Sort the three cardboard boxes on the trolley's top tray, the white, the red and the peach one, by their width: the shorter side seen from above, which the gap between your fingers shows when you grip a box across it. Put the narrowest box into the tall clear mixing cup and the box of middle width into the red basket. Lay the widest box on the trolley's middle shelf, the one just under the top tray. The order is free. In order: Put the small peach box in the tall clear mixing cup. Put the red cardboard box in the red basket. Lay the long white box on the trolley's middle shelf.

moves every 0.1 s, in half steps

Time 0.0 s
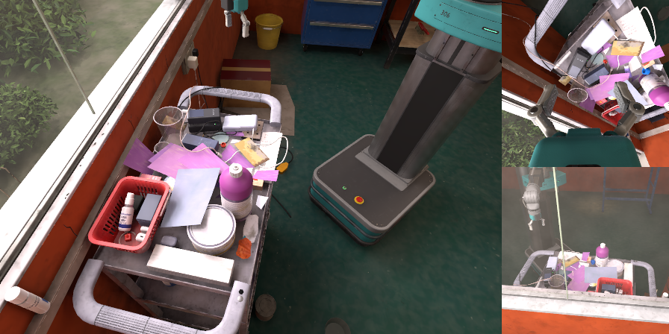C551 R490597460500600500562500422070e514548462

R500500500500500500467
R503500493502494499500
R508500480505482494500
R512498462510470490500
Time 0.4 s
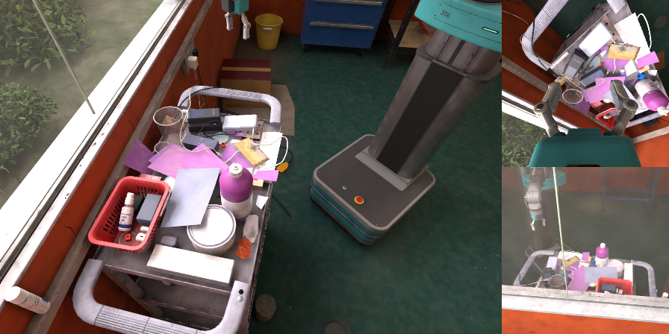C551 R491597457503600503569500428058e514548460

R516498447514458488500
R521496439515452487500
R521494436518448487500
R520492437520448491500
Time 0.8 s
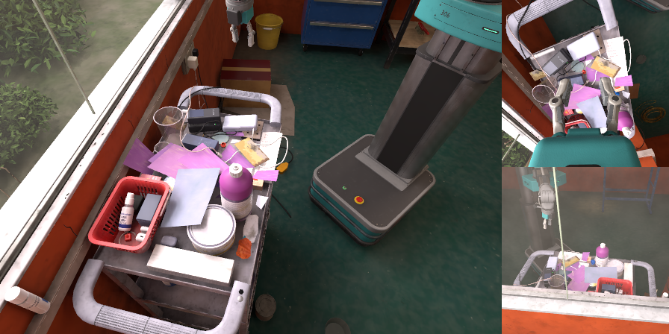C551 R495596444508598518591500458037e515548443

R520492437521450492500
R521490439520450493500
R519488440521450495500
R518486439522450497500
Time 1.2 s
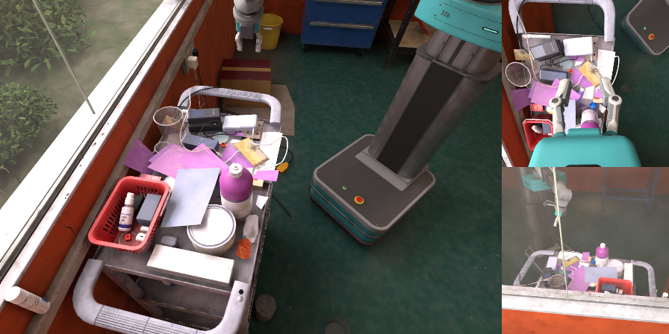C551 R499594432503594534599500490037e520548424

R518486439522450499500
R518484439521450502500
R518482439521450505500
R517482437520448508500
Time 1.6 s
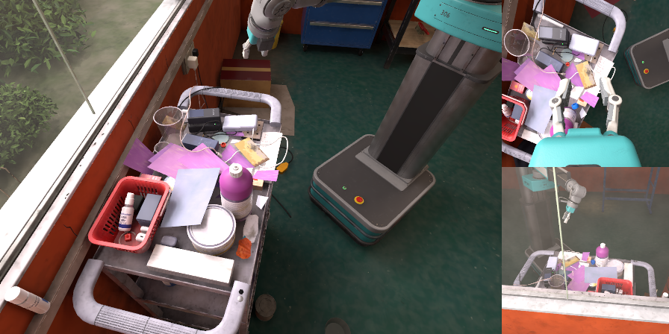C551 R503590419486587547596500528037e531548407

R518480439519450509500
R520478437520450511500
R518478436518450512500
R517476437516450513500
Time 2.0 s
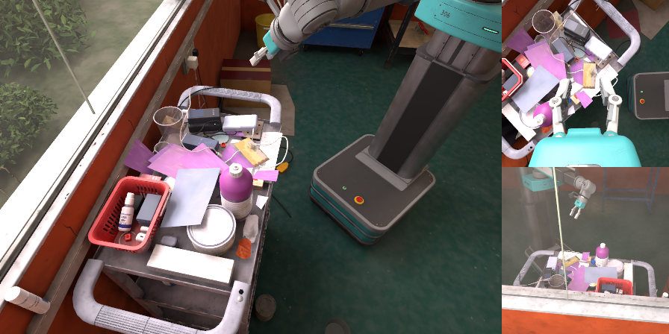C551 R507585403458577548576500565037e546548395

R517474437516448516500
R517474437513448518500
R517472437511450519500
R515472438511452519500
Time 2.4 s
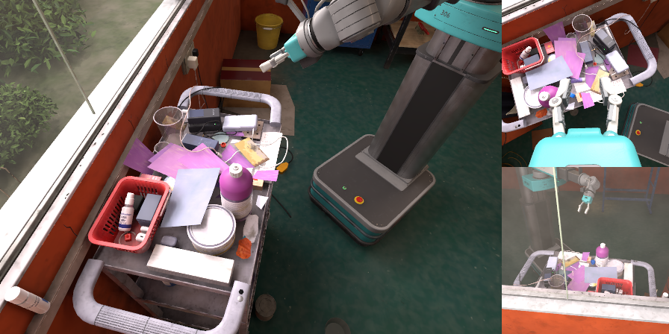C551 R511580389432565535546500589037e561548389

R515474441507454517500
R513478452503462515500
R510482466502472513500
R506488481501484509500
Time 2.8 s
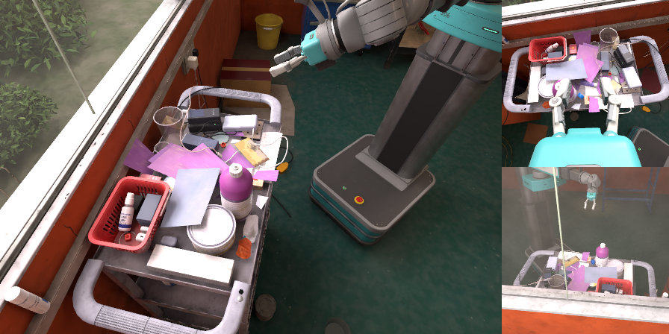C551 R513576380420557519523500597037e570548388

R501496492
R499500498500498500500
hold
hold
R501502502
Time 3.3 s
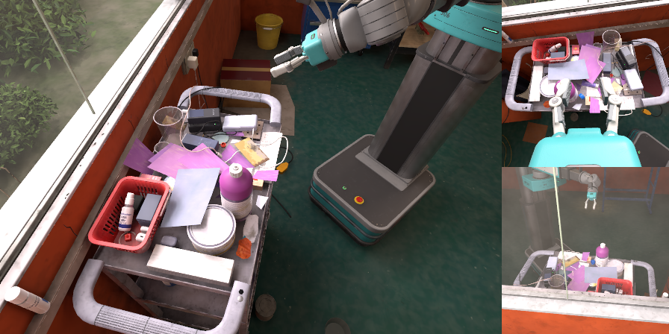C551 R513575379419556517520500598037e571548388

R500506500
R500514500e500514500
R500522500e500522500
R500528500e500528500
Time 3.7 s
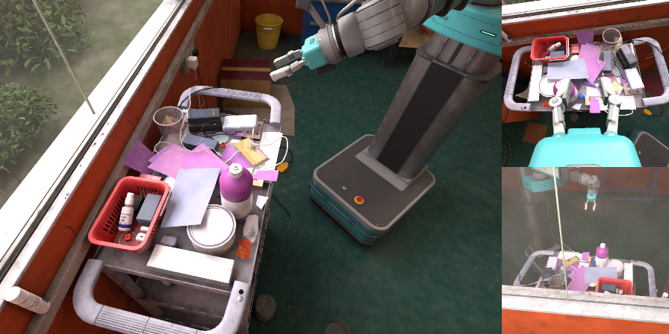C551 R513578379419556517520500598037e571551388

R500534500e500534500
R500542500e500540500
R502548499e500544500
R500552500e498544501
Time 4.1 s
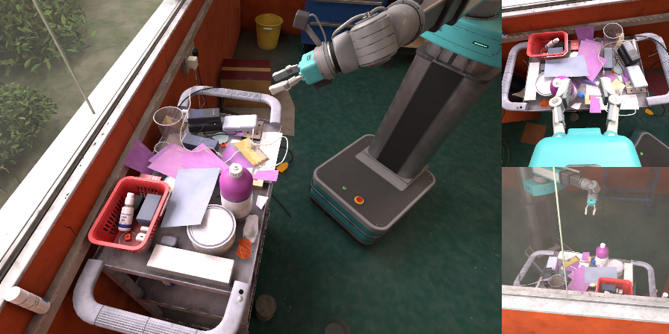C551 R513587379419556517520500598037e571559388

R500556500e496544501
R500554500e498544501
R500552500e500544500
R501552502e500544500
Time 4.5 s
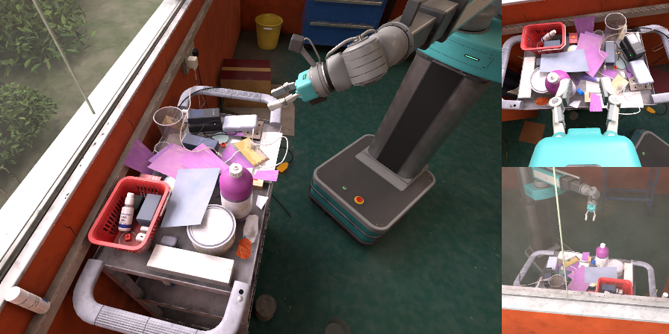C551 R513598379420557516520500598037e570569388

R501550502e500544500
R500550500e500544500
R500550500e500544500
R500550500e500544500
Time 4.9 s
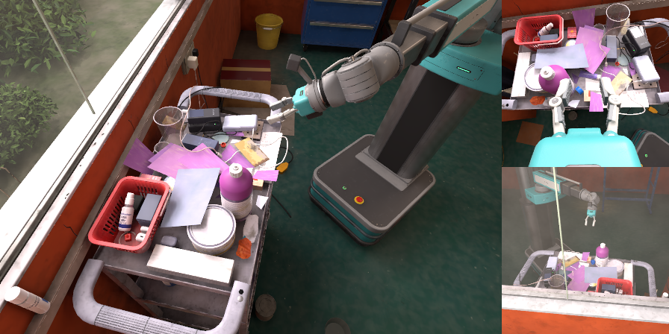C551 R513607379420557516520500598037e571579388

R500550500e500544500
R500550500e500544500
R500552500e500544500
R500552500e500544500
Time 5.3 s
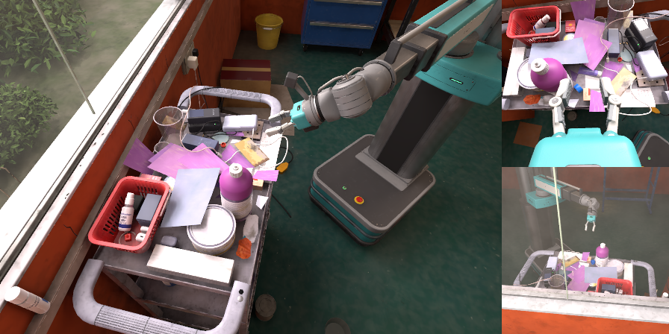C551 R513617379420557516520500598037e571589388

R500552500e500544500
R500552500e500544500
R500548500e500544500
R500550500e500544500
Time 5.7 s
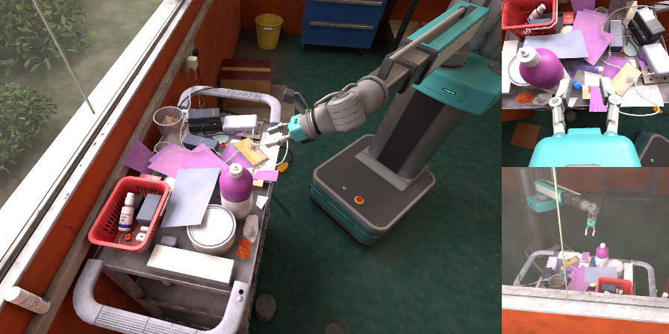C551 R513627379420557516520500598037e570599388

R500550500e500544500
R500554500e498544501
R500552500e500544500
R500550500e500544500
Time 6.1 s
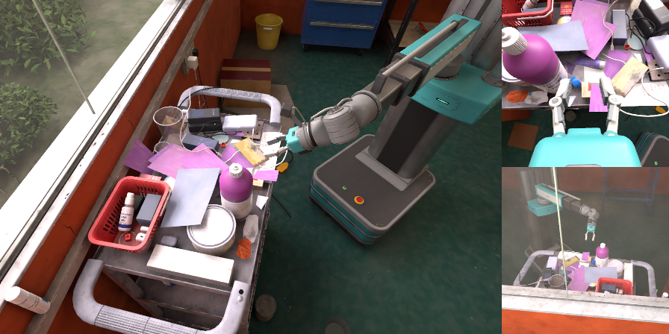C551 R513638379420558516520500598037e570609388

R501550502e500544500
R501552502e500544500
R500550500e500544500
R500550500e500544500
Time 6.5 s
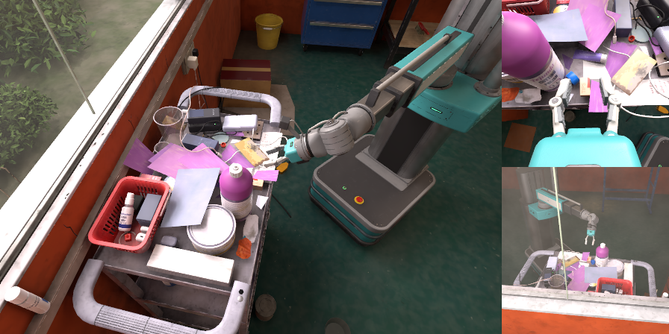C551 R513647379420557516520500598037e571619388

R502550499e500544500
R500550500e500544500
R500552500e497544500
R500550500e500544500
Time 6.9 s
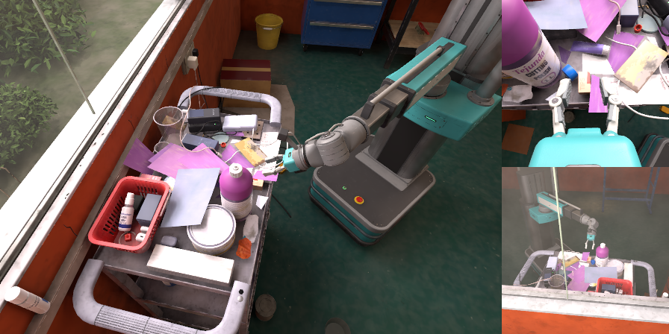C551 R513657379420557516520500598037e571629388

R500544500e502544499
R500536500e504542499
R500528500e503532500
R500518500e500520500
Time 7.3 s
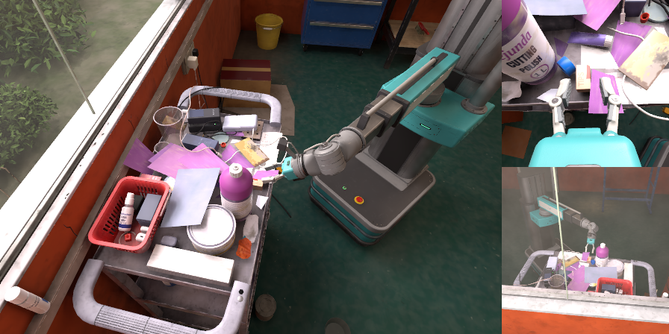C551 R513666379419556517520500598037e571638388

R500510500e500510500
hold
hold
R500500500
R497506500499500496500
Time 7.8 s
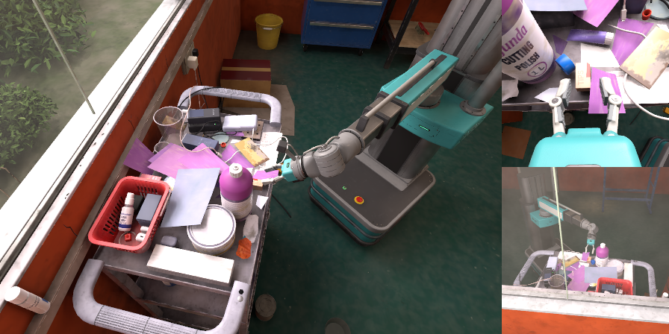C551 R513667379419556517520500598037e571640388

R492512499499500491500
R487518499498500487500
R487524499496500483500
R486526500495500482500
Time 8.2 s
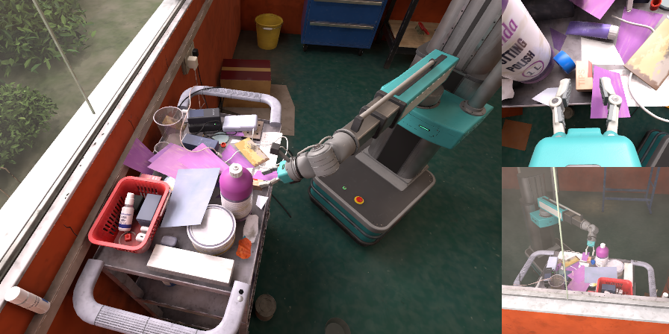C551 R511671379424563515520500598037e566640388

R487526502496500481500
R488522501496500481500
R491520501496500483500
R494514502496500488500
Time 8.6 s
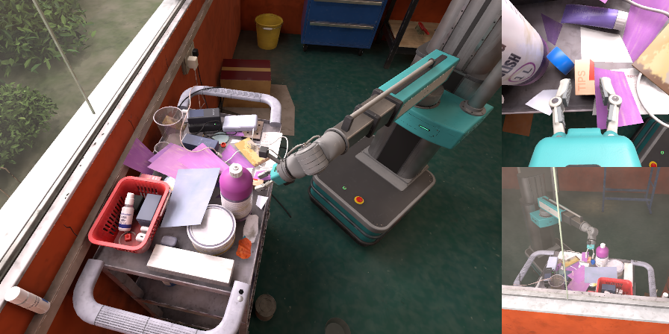C551 R508676379434574513520500598037e560640388

R496510501499500491500
hold
R500502500
hold
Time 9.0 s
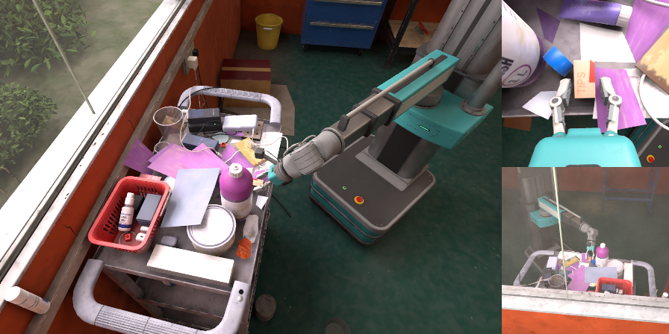C551 R508677379437576513520500598037e558640388

R500500500500500500463
hold
hold
hold
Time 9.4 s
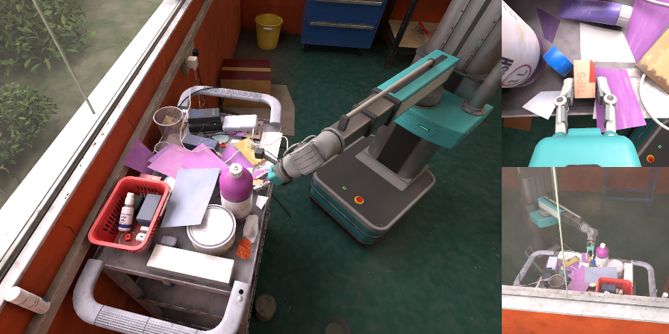C551 R508677379437576513520500598025e558640388

hold
hold
hold
hold
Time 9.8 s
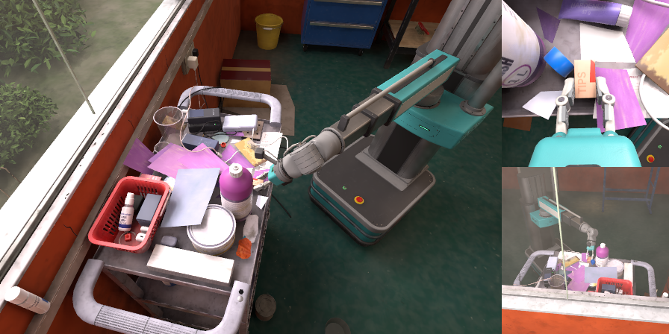C551 R508677379437576513520500598025e558640388

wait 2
R501498502
R501488502e501488502
R500472500e498472501
R500458500e500460500
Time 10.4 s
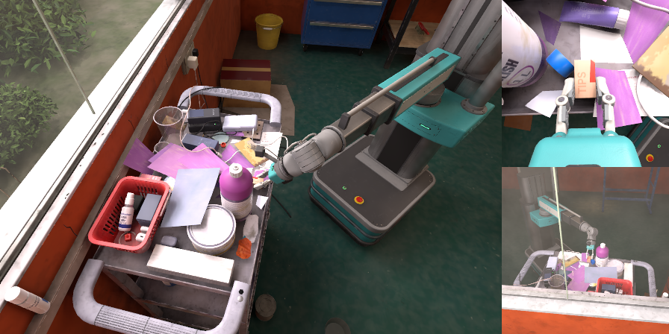C551 R508674379437576513520500598025e558637389

R500448500e503456500
R500442500e504456499
R500444500e504456499
R500446500e503456500
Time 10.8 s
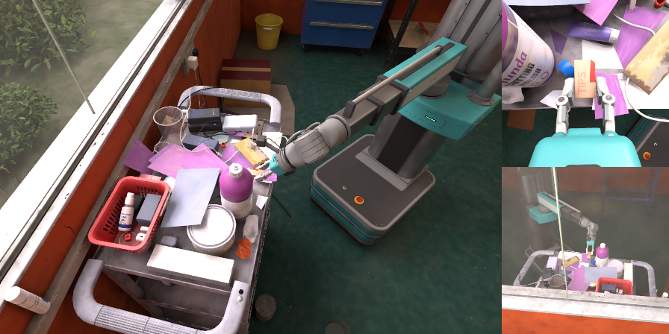C551 R508664379435575513520500598025e558627389

R500450500e500456500
R500450500e500456500
R500446500e503456500
R500446500e503456500
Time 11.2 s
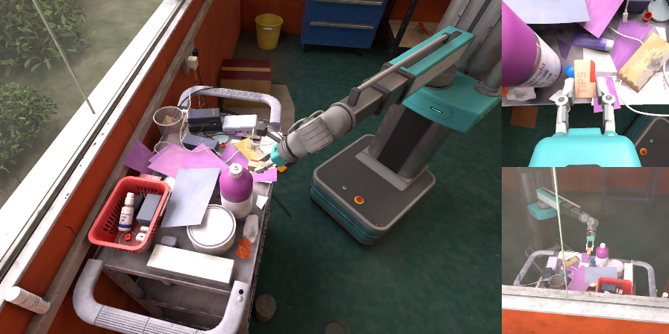C551 R508654379435575513520500598025e558617389

R500448500e500456500
R500452500e498456501
R500462500e496458501
R500476500e496474501
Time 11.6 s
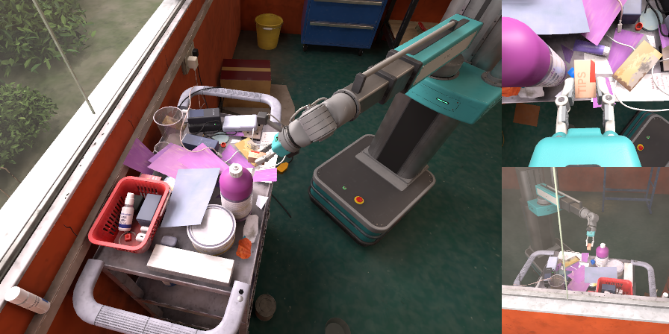C551 R508645379436576513520500598025e558607389

hold
hold
hold
hold
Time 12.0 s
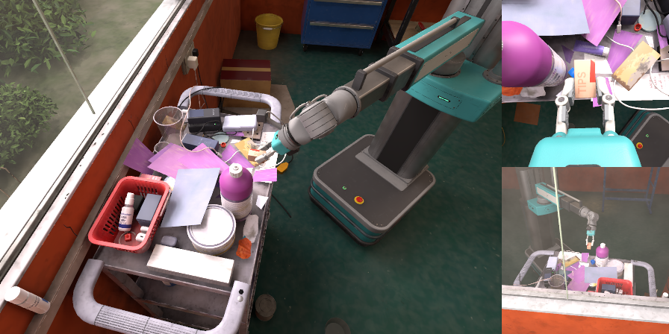C551 R508643379437576513520500598025e558606389

R482500513500506500500
R461500528500514500500
R437500542500520500500
R419498552501526502500
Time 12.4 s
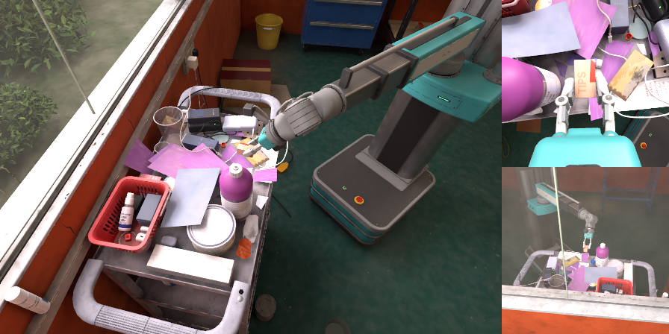C551 R498643386439576520531500595025e550606390

R411498558501530502500
R411498558501530502500
R414498558501530502500
R414498558501530502500
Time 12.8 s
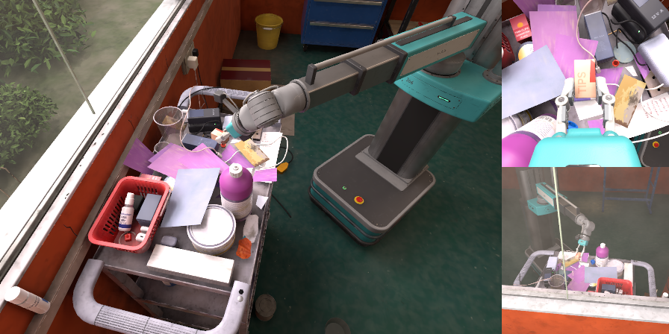C551 R478643399444576534552500586025e529606394

R413498557501530502500
R413498557501530502500
R413498557501528502500
R414498558501528502500
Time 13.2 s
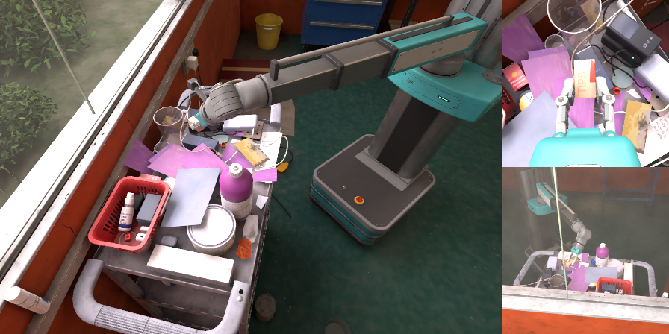C551 R461643410451575544567500574025e507606399

R414498558501530502500
R414498555503530500500
R419498552502528499500
R427498549500524500500
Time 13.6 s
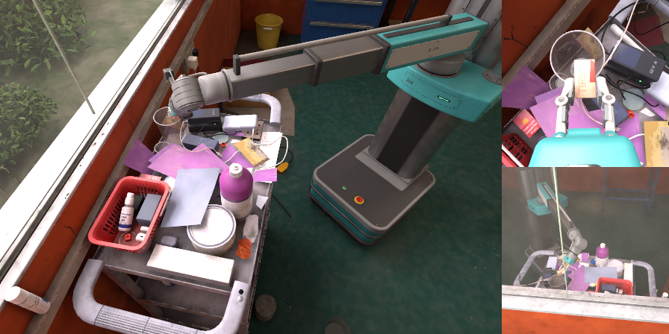C551 R443643422462575554582500557025e484606404

R443498540501518502500
R461498525501514502500
R480498514
hold
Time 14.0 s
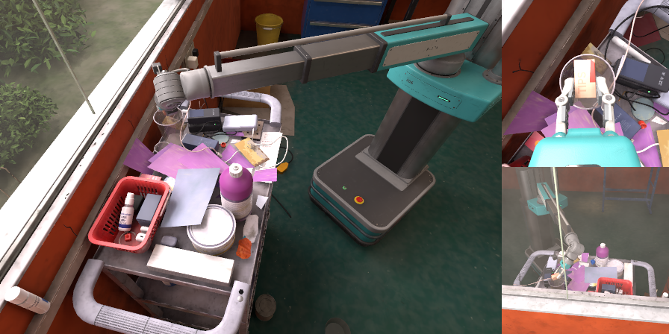C551 R433642428468575558588500548025e472606407

hold
hold
hold
hold
R500508500495500496500
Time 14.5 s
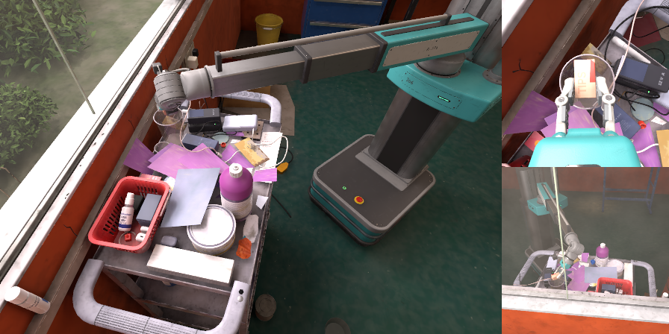C551 R433643428468575558587500548025e473606408

R500516500487500492500
R500524503479500488500
R501528504472500485500
R499530506470500485500
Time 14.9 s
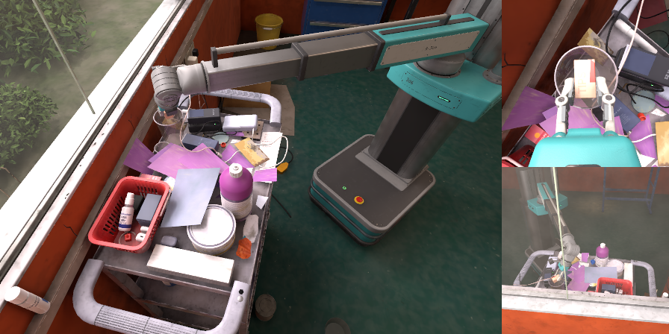C551 R433647428474584547588500548025e469606413

R499526506470500485500
R500524503471500484500
R498520504471500484500
R498516504470500485500
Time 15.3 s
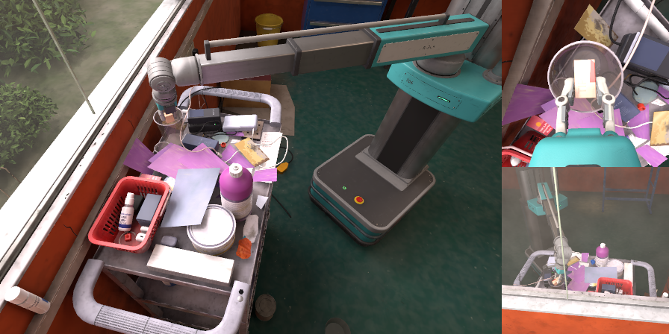C551 R433653429487596525588500548025e464606422

R499512506470500485500
R497508507471500484500
R498506504475500486500
R498502504480500489500
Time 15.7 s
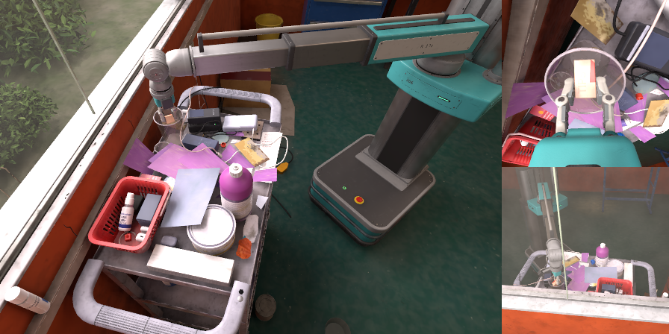C551 R433655430497600505588500548025e458606432

R498500501487500492500
R498500501492500496500
hold
hold
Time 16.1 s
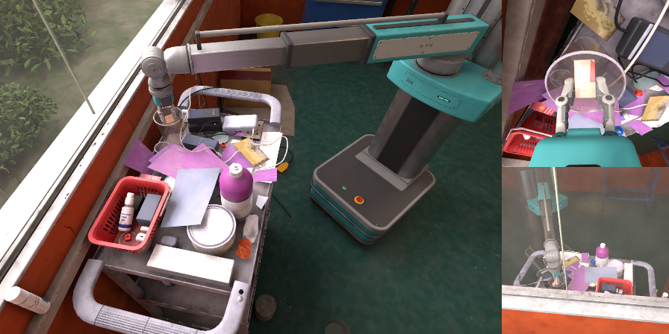C551 R432655430500600500587500548025e456606435

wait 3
R500504500
R500516500e502518499
R500534500e502532499
R500548500e502542499
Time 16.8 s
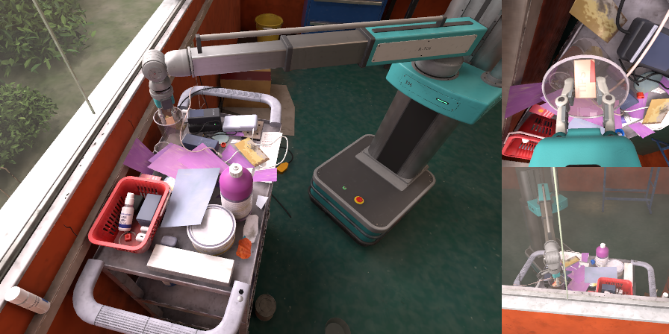C551 R432658430500600500587500548025e456610435

R500552500e500546500
R500550500e500544500
R500544500e500544500
R500530500e502530499
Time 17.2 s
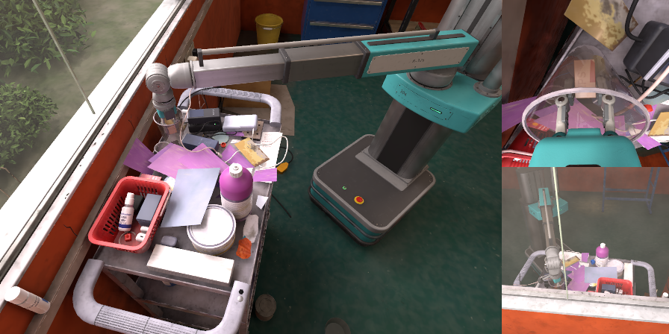C551 R432669430500600500587500548025e456620435

hold
hold
hold
hold
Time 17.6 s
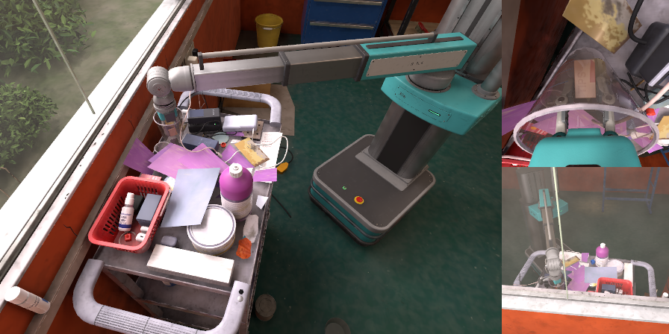C551 R432670430500600500587500548025e456621435

R501498502500500500515
R501500502500500500510
hold
hold
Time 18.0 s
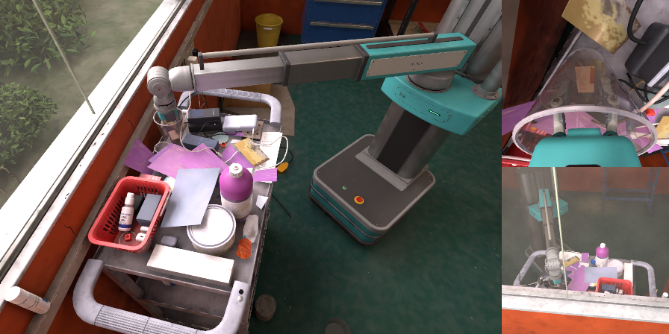C551 R432670431500600500587500548034e457621435

hold
hold
R500494500
R500482500e499484498
R502466499e500468497
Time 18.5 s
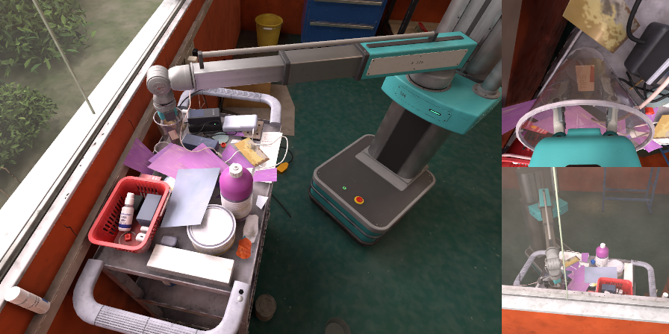C551 R432669431500600500587500548035e457620435

R502454499e500458497
R500446500e500456500
R498446501e500456500
R500452500e500456500
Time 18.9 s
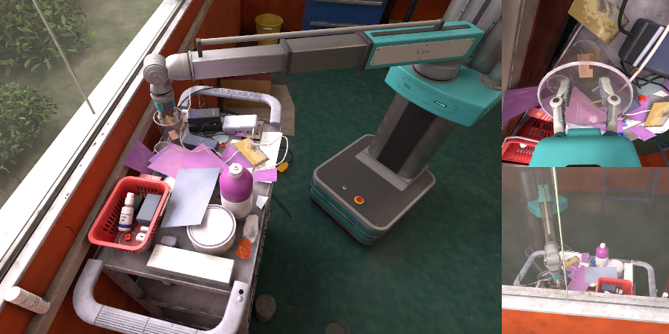C551 R432659430500600500587500548035e457610435

R500466500e500468500
hold
hold
hold
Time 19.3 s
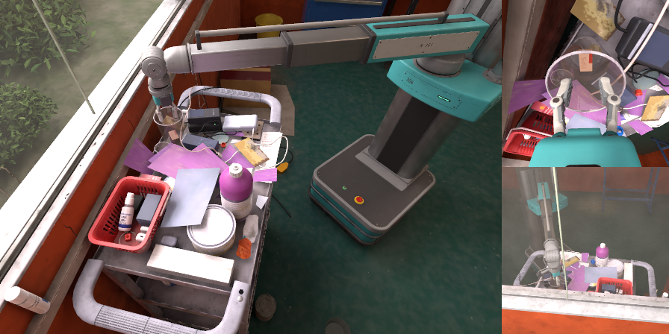C551 R432655430500600500587500548035e456606435

hold
R500500500508500504481
R502498499519500509500
R503494498528500515500
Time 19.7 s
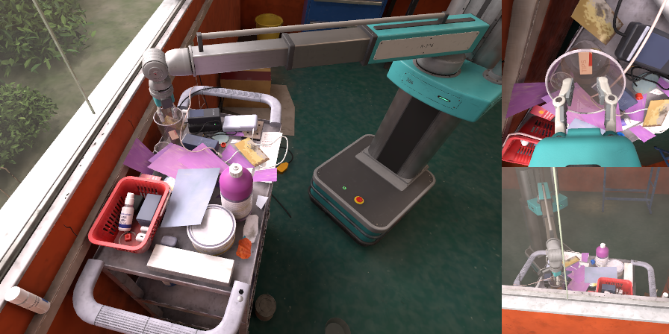C551 R433654430496599509588500548026e458606432

R502488499535500519500
R500482497538500522500
R500476497538500522500
R502472496539500521500
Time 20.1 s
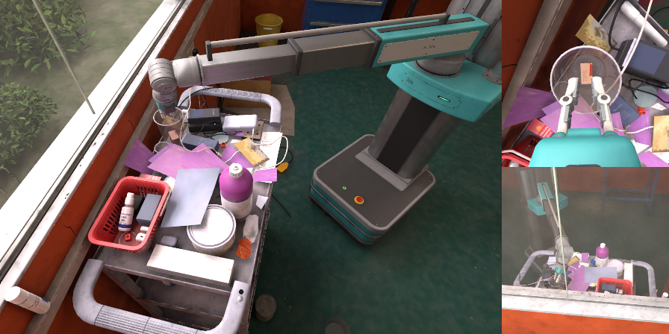C551 R433651430482593532588500548016e465606421

R500466493537498521500
R497466482532490521500
R495468472524482520500
R491482455510470515500
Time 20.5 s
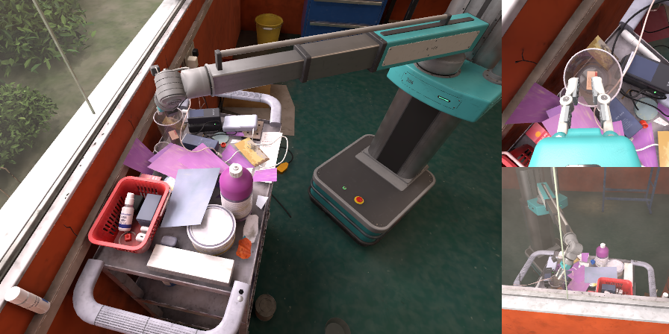C551 R432644425463578550582503557016e472606409

R487494443497462510500
R485502437490458507500
R484502435489458505500
R483502438489458505500
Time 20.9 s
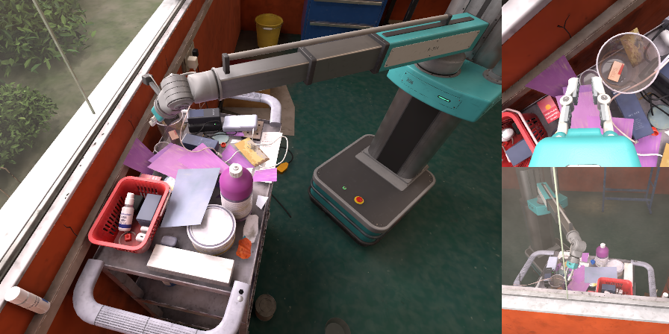C551 R428644411446578531561510579016e477606405

R485502437488458504500
R485500437488458504500
R484500435488458504500
R486500434488456501500
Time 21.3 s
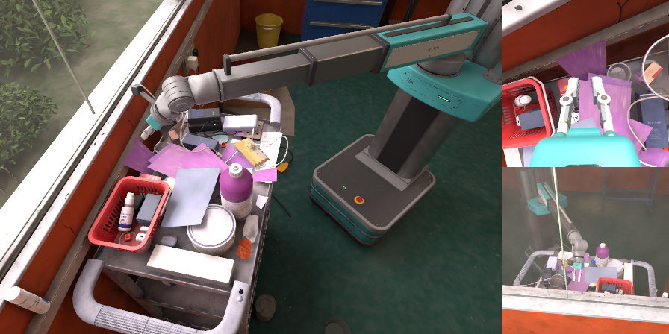C551 R425644397439579506533518593016e478606403

R487500436488458501500
R487498440488460501500
R488498448487464499500
R490498458490472500500
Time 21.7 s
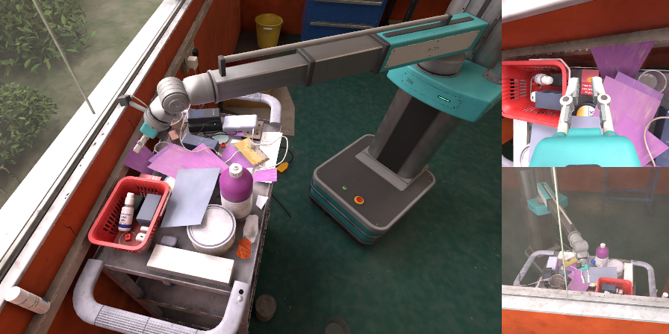C551 R422644385440578483506526596016e475606402

R494498470493480500500
R498498484497488500500
R499500496
hold
hold
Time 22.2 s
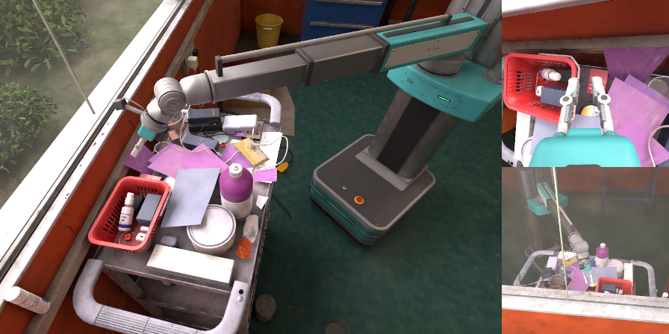C551 R422644382442578477499527596016e473606402

R501504502
R500514500e500516503
R500530500e498530501
R500544500e497540500
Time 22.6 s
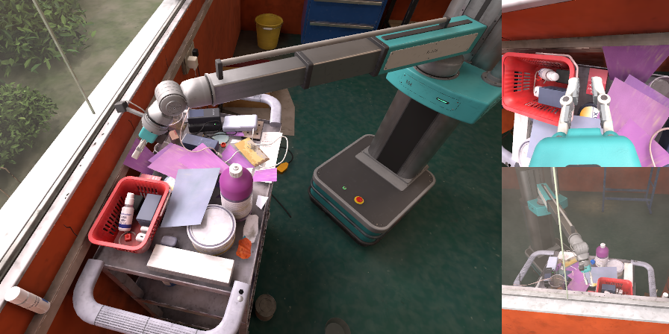C551 R422647382442578477499528596016e473609402

R500554500e494544499
R500556500e494544499
R500554500498500501500e497544500
R500552500e498544501
